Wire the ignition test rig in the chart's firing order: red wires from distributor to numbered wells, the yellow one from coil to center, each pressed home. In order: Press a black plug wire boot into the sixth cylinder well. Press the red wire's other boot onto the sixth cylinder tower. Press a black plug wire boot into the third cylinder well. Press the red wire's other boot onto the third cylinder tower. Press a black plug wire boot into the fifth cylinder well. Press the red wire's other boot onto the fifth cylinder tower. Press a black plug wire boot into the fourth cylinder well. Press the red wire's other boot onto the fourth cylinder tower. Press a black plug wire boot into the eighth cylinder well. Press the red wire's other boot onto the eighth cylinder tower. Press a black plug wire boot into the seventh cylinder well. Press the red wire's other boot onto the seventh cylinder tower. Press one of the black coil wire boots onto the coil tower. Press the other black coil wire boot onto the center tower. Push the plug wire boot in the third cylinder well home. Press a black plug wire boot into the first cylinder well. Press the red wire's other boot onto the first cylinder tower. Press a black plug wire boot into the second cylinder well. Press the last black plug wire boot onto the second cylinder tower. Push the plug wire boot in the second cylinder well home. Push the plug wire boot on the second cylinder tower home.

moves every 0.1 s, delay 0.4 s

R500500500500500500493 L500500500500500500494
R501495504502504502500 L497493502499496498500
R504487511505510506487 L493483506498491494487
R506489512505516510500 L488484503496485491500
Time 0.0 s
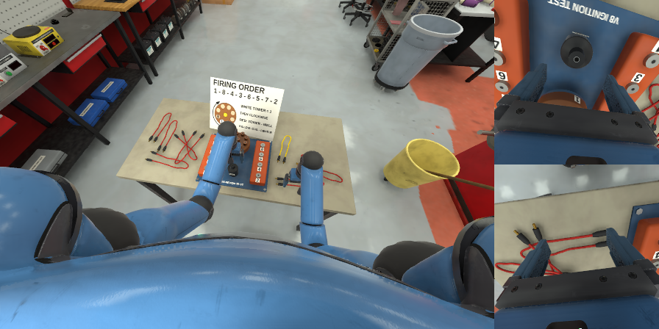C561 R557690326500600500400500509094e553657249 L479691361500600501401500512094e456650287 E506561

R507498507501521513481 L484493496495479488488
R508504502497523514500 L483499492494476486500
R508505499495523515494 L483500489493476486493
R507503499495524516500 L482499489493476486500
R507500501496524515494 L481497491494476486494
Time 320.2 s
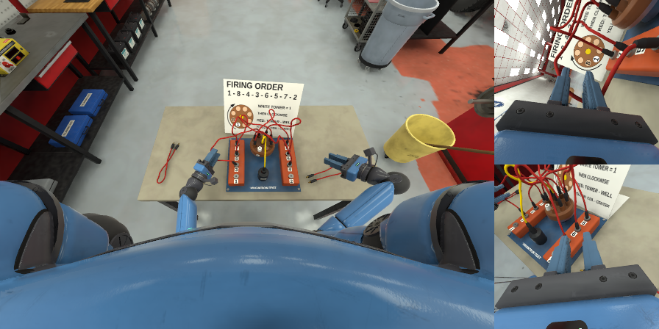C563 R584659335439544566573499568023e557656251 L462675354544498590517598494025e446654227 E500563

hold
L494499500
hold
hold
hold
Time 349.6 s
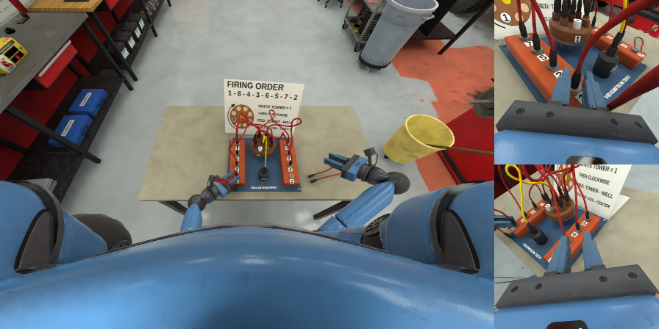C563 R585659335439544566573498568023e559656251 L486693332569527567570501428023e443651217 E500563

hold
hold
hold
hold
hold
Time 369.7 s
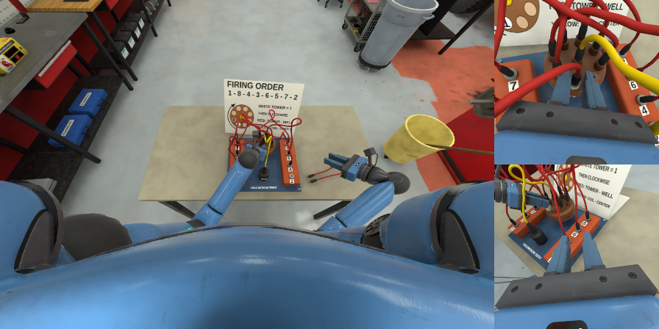C563 R585659335439544566573498568023e559656252 L517682367529565570592501460023e454655261 E500563

L500492500
hold
hold
L500500500500500500477
hold
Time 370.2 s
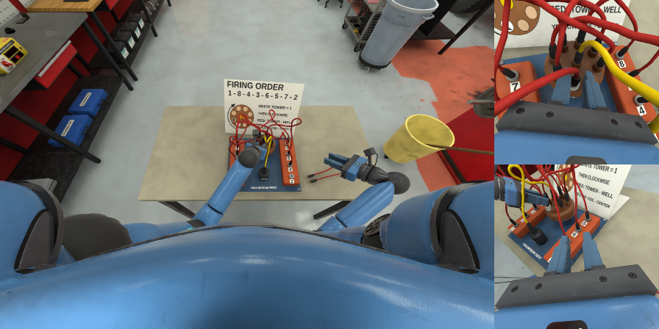C563 R585659335439544566573498568023e559656251 L517679367529565570592501460023e454655261 E500563

hold
hold
hold
hold
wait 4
L500503500
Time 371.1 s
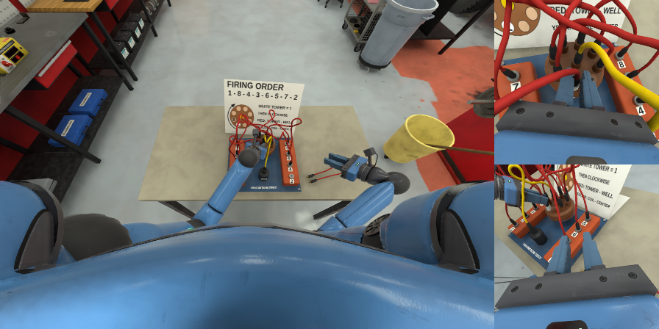C563 R585659335439544566573498568023e559656251 L517679367529565570592501460014e454655261 E500563

L500506500
L500510500
L500513500
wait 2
L500507500
L500501500
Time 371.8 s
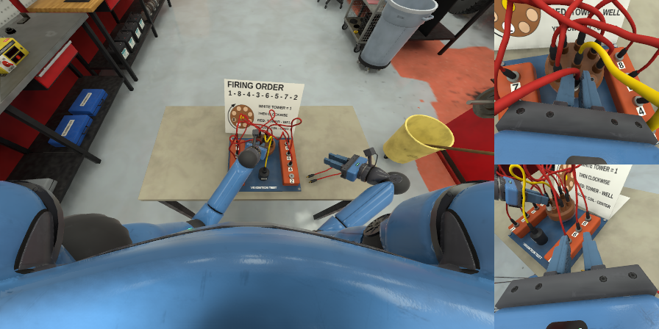C563 R585659335440544566573498568023e559656252 L517679368530564571592501460014e454655262 E500563

L500500500
L500500500499500500515
L500500499500500500509
hold
hold
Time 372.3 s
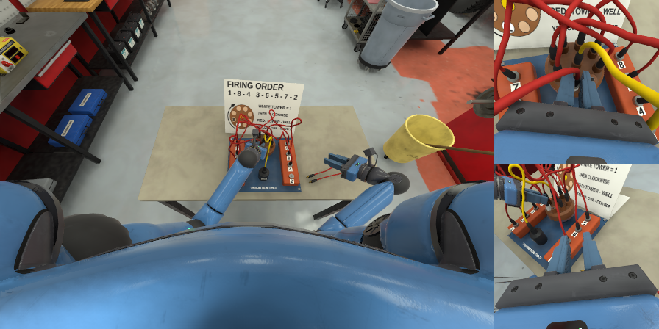C563 R585659335439544566573498568023e558656251 L517679367529565570592501460014e454655261 E500563

L500498500
L497492493
L493485486
L492481482
L493482482
